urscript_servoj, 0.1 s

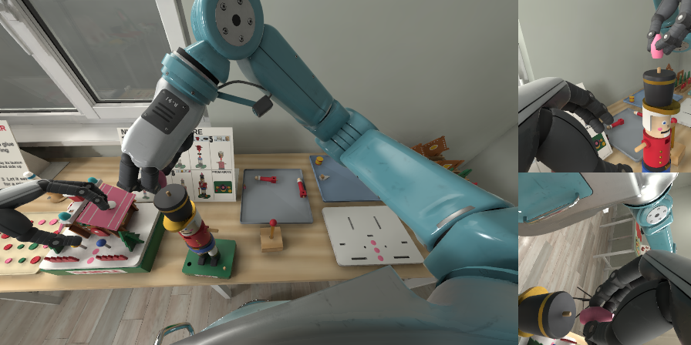R joints 78 9 -49 107 101 -84 -57, 322 82 421, 26 43 -86, -80 60 6, 15, tips 16 31 124, 24 61 126, 7 61 125. L joints 24 94 -30 122 151 -45 -32, 333 238 332, -25 -62 -74, -75 61 -26, 50, tips 15 -14 124, 24 -80 126, 7 -79 125. Torso joints 418. Base. Head -16 48. Camera 111 -21 623, 64 -18 -74, -28 -96 0
servoj([1.3688, 0.1609, -0.8503, 1.8634, 1.7614, -1.4632, -0.9971]) # right
rq_move(216) # right
set_thumb([0.016, 0.031, 0.124]) # right
set_index([0.024, 0.061, 0.126]) # right
set_middle([0.007, 0.061, 0.125]) # right
servoj([0.4263, 1.6453, -0.5151, 2.1255, 2.6360, -0.7770, -0.5638]) # left
rq_move(121) # left
set_thumb([0.015, -0.014, 0.124]) # left
set_index([0.024, -0.080, 0.126]) # left
set_middle([0.007, -0.079, 0.125]) # left
set_torso([0.418])
set_base([0.000, 0.000, 0.0000])
set_head([-0.2787, 0.8394])

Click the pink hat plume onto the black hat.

servoj([1.3451, 0.1629, -0.8550, 1.8684, 1.7559, -1.4598, -1.0139]) # right
rq_move(254) # right
set_thumb([0.018, 0.043, 0.121]) # right
set_index([0.023, 0.054, 0.124]) # right
set_middle([0.006, 0.057, 0.123]) # right
servoj([0.4266, 1.6476, -0.5175, 2.1253, 2.6403, -0.7764, -0.5692]) # left
